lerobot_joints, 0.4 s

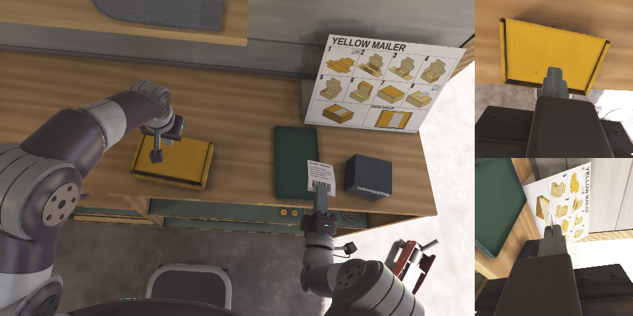R joints 46 9 79 94 -37 -84 -91, 429 -375 147, 98 -14 -12, 12 -1 99, 0. L joints -17 45 -4 87 -2 46 12, 539 43 162, 10 -1 -100, -12 -99 0, 0. Torso joints 745. Base. Camera 226 -101 844, 37 -6 -93, 5 -100 8
{"right_j1.pos": 45.8, "right_j2.pos": 9.4, "right_j3.pos": 78.6, "right_j4.pos": 93.5, "right_j5.pos": -37.4, "right_j6.pos": -84.5, "right_j7.pos": -91.1, "right_grip.pos": 0, "left_j1.pos": -17.4, "left_j2.pos": 45.4, "left_j3.pos": -4.2, "left_j4.pos": 87.4, "left_j5.pos": -1.6, "left_j6.pos": 45.9, "left_j7.pos": 11.8, "left_grip.pos": 0, "t1.pos": 745.1, "forward.pos": 0.0, "left.pos": 0.0, "turn_left.pos": 0.0}

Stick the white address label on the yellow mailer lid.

{"right_j1.pos": 18.4, "right_j2.pos": 4.3, "right_j3.pos": 82.5, "right_j4.pos": 101.0, "right_j5.pos": -11.1, "right_j6.pos": -89.9, "right_j7.pos": -91.7, "right_grip.pos": 0, "left_j1.pos": -17.4, "left_j2.pos": 45.4, "left_j3.pos": -4.2, "left_j4.pos": 87.2, "left_j5.pos": -1.6, "left_j6.pos": 45.7, "left_j7.pos": 11.8, "left_grip.pos": 0, "t1.pos": 745.0, "forward.pos": -0.2, "left.pos": -0.1, "turn_left.pos": 0.0}
